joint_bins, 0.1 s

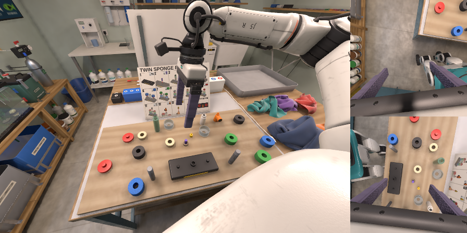R joints 115 54 -100 107 -64 92 -18, 407 -217 1092, -8 14 -99, 94 -31 -12, 128. L joints 28 101 9 137 -55 107 -129, 230 335 1129, 0 0 -100, 0 -100 0, 128. Torso joints 403. Base. Head -29 44. Camera 142 -39 1376, 63 -34 -70, -48 -88 0

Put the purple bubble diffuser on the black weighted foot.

132 127 125 127 124 130 126 255 128 129 129 128 128 128 128 255 128 128 128 128 128 128
